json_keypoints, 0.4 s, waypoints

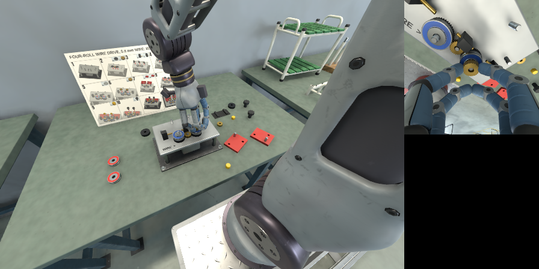R 619 31 129, -18 -20 -96, 73 -68 1, 20, tips 18 -19 146, 18 17 145, -18 6 142, -18 -7 142. Base. Head -24 48. Camera 316 158 443, 61 -27 -74, -41 -91 0
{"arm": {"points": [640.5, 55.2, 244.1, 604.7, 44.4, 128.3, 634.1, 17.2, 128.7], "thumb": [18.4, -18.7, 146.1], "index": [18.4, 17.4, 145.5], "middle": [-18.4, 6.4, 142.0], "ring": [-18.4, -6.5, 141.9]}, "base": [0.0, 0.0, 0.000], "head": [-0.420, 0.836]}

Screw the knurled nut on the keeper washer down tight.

{"arm": {"points": [645.2, 37.4, 243.3, 614.7, 54.3, 127.8, 610.9, 30.3, 127.9], "thumb": [18.4, -3.1, 140.0], "index": [18.4, -1.7, 137.4], "middle": [-18.4, -2.7, 138.0], "ring": [-18.4, 2.0, 137.9]}, "base": [0.0, -0.2, 0.000], "head": [-0.423, 0.836]}
